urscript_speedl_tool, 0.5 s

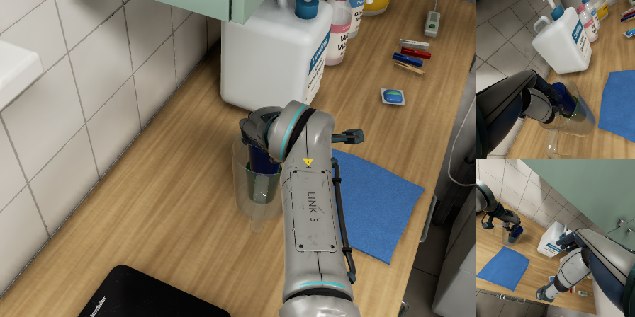R 340 381 648, 0 100 0, -81 0 59, 93, tips 15 -10 122, 21 103 119, 4 105 123, -13 105 119, -28 101 98. L 79 663 611, 0 99 15, 30 14 -94, 1, tips 15 -40 122, 23 -55 121, 6 -56 123, -8 -28 65, -17 -31 56. Camera 812, 2 74 67, 100 -3 0

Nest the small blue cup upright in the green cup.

speedl(in_tool([0.000, 0.000, 0.000, 0.00, 0.00, 0.00]), a=5) # right
rq_move(0) # right
set_thumb([0.000, 0.000, 0.000]) # right
set_index([0.000, 0.000, 0.000]) # right
set_middle([0.000, 0.000, 0.000]) # right
set_ring([0.000, 0.000, 0.000]) # right
set_little([0.000, 0.000, 0.000]) # right
speedl(in_tool([-0.002, 0.003, 0.023, -0.04, -0.01, 0.00]), a=5) # left
rq_move(255) # left
set_thumb([0.000, 0.000, 0.000]) # left
set_index([0.000, 0.000, 0.000]) # left
set_middle([0.000, 0.000, 0.000]) # left
set_ring([0.000, 0.000, 0.000]) # left
set_little([0.000, 0.000, 0.000]) # left
